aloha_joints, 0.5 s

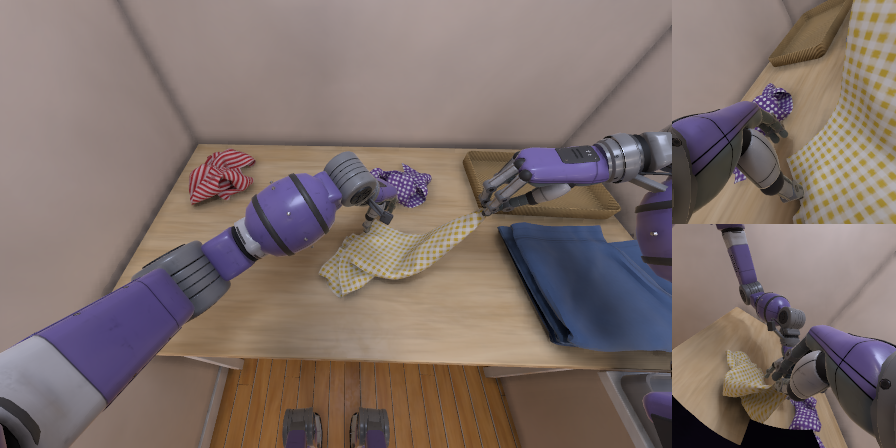R joints 40 47 10 102 106 -97 -58, 415 -268 1002, 6 37 -93, 16 91 37, 0, tips 15 43 123, 25 52 126, 7 52 124, -10 43 55. L joints 68 9 -59 89 30 -68 19, 511 -104 845, 0 0 -100, -74 67 0, 70, tips 14 -5 125, 24 -89 126, 6 -89 125, -10 -40 66. Torso joints 444. Base. Head 0 54. Camera 154 0 1318, 58 0 -81, 0 -100 0
[1.182, 0.155, -1.031, 1.548, 0.520, -1.195, 0.338, 0.73, 0.014, -0.005, 0.125, 0.024, -0.089, 0.126, 0.006, -0.089, 0.125, -0.010, -0.040, 0.066, 0.695, 0.819, 0.177, 1.772, 1.859, -1.686, -1.013, 0.00, 0.015, 0.043, 0.123, 0.025, 0.052, 0.126, 0.007, 0.052, 0.124, -0.010, 0.043, 0.055, 0.444, 0.000, 0.000, 0.000, 0.000, 0.950]

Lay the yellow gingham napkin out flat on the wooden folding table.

[1.161, 0.153, -1.040, 1.523, 0.505, -1.158, 0.330, 0.73, 0.015, -0.005, 0.125, 0.024, -0.090, 0.126, 0.006, -0.090, 0.125, -0.010, -0.040, 0.066, 0.695, 0.819, 0.177, 1.771, 1.859, -1.686, -1.013, 0.00, 0.017, 0.059, 0.116, 0.021, 0.041, 0.121, 0.006, 0.045, 0.120, -0.010, 0.042, 0.056, 0.444, 0.000, 0.000, 0.000, 0.000, 0.950]
